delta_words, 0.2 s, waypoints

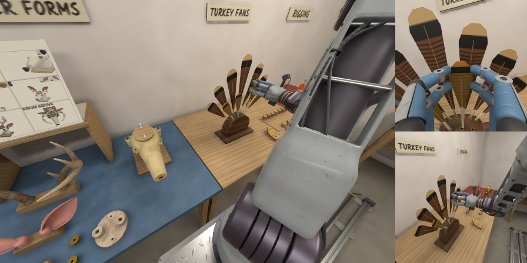R 307 267 679, -49 1 87, 86 19 48, 34, tips 18 -26 146, 18 25 146, -18 25 146, -18 -25 147. Base. Camera 590, 0 65 76, 100 0 0

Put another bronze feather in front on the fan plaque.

R left 6 down 12 away 3 tipaway 0 close 15t500506498i500490497m500490497r500510498 B500500500
